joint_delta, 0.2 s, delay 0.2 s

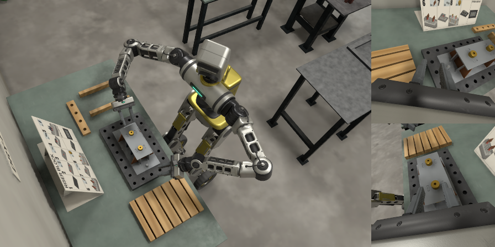R joints 48 64 -50 113 -72 55 -43, 432 -141 142, 19 78 -60, 97 -23 0, 40. L joints 110 69 -123 127 -123 26 38, 468 174 142, 61 -50 -61, -63 -78 0, 30. Torso joints 410. Base. Camera 909 611 1658, -40 -32 -86, -76 63 12

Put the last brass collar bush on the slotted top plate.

R437636565505650526364500 L500500500499501500499500 B500500500
